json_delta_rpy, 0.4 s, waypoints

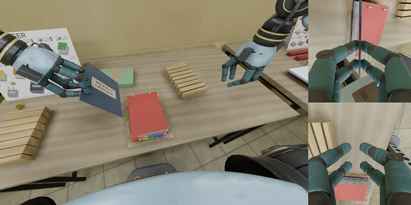R 357 -349 191, 0 0 -100, -99 -17 0, 12, tips 18 -21 131, 19 8 131, -19 8 131, -19 -21 131. L 383 156 219, 2 -54 -84, 15 -83 54, 0, tips 18 6 130, 19 -6 131, -19 -6 130, -19 6 130. Base. Camera 125 -13 447, 58 -10 -80, -18 -98 0

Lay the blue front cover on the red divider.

{"right": {"rotation": {"roll": -0.1, "pitch": 0.0, "yaw": 0.0}, "index": {"index_x": 0.0, "index_y": -0.1, "index_z": 0.0}, "middle": {"middle_x": 0.0, "middle_y": -0.1, "middle_z": 0.0}, "ring": {"ring_x": 0.0, "ring_y": 0.0, "ring_z": -0.1}}, "left": {"position": {"x": -38.0, "y": -61.4, "z": -38.6}, "rotation": {"roll": -30.4, "pitch": -1.0, "yaw": -0.4}, "thumb": {"thumb_x": -0.2, "thumb_y": -20.2, "thumb_z": -11.2}, "index": {"index_x": 1.0, "index_y": 33.9, "index_z": -25.9}, "middle": {"middle_x": 1.0, "middle_y": 33.0, "middle_z": -24.0}, "ring": {"ring_x": 1.0, "ring_y": -32.0, "ring_z": -24.0}}}
